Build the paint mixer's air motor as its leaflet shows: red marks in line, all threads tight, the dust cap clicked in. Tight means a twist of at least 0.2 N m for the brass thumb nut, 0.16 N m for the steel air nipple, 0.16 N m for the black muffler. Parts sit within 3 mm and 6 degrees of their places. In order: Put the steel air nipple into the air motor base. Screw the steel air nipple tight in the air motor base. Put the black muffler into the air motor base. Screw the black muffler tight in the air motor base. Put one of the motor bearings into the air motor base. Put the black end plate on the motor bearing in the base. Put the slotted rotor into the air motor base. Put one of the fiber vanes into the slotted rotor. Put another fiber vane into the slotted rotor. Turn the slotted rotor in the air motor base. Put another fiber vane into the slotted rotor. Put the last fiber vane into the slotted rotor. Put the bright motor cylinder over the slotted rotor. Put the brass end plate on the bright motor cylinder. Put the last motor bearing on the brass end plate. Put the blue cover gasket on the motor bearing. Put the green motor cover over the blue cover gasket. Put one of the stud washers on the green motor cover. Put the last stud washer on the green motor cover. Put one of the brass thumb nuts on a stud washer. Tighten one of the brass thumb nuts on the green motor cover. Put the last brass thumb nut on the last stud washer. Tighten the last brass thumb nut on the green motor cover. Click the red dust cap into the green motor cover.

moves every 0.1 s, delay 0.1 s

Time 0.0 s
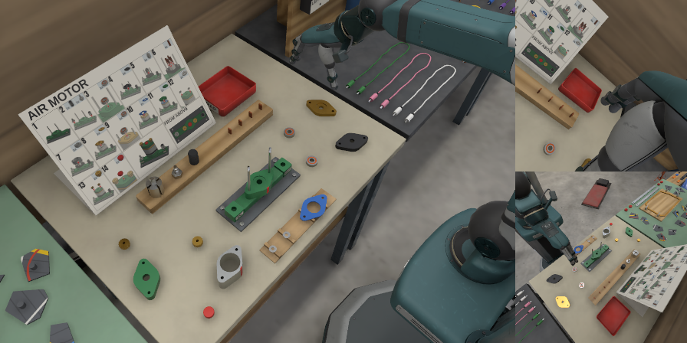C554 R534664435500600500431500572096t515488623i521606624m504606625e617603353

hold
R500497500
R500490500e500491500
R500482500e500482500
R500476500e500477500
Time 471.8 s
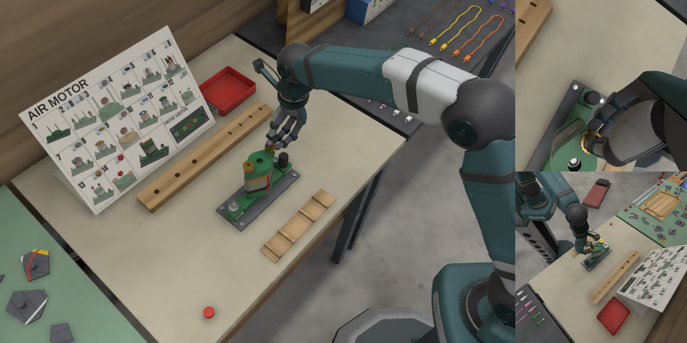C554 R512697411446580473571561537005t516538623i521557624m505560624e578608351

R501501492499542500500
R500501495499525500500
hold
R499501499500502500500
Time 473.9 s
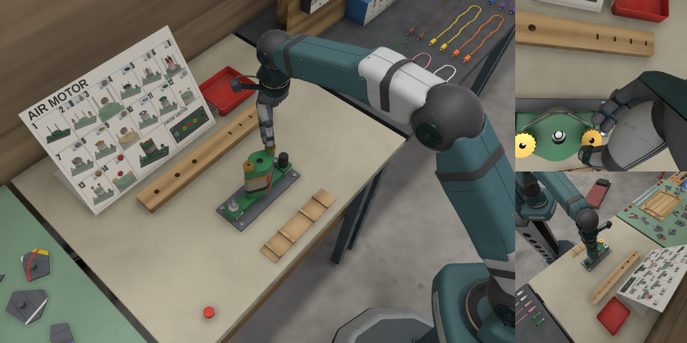C554 R509695411513580441483561578028t515526624i521568626m505569626e570618358

R495499493500442501500
R496500492500442500500
R497501492500443500500
R498503491500444500500t500504500i500495500m499494500
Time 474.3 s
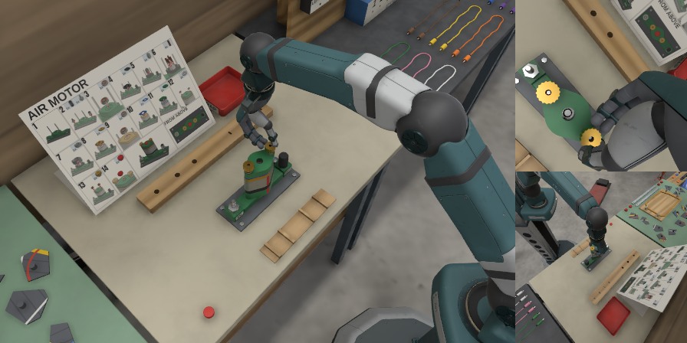C554 R508695410552580470431560540028t515526624i521568626m505569626e566621357

R500503492500449500500
R502502494500458500500t500504500i500494500m500494500
R502502497500475500500t500504500i500494500m500494500
R501501499500493500500t500504500i500494500m500494500
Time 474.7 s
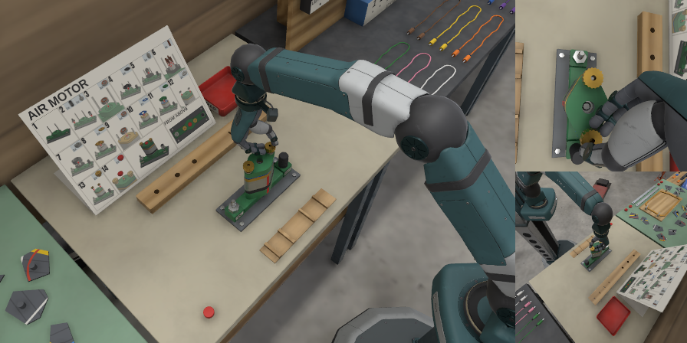C554 R508696409559580511422560485019t515529624i521563626m504563626e565619354

R499500502500515500500i500500499m500499499
R500500506500533500500t500504500i500501499m500501499
R501500509500548500500t500504500
R501501509500556500500t500504500
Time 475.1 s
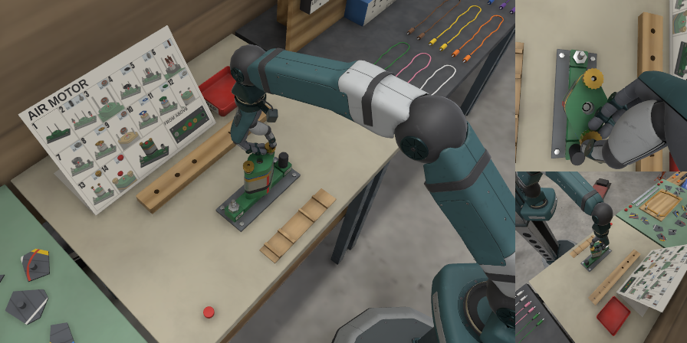C554 R508697409560580504420560495013t515533624i521561625m504561625e565620355

R503500509500560500500t500504500i500501500
R505500509500561500500t500502499i500498499
R506500508500560500500t501506498i500496499m500498499
R506501506500560500500t501505498m500497499
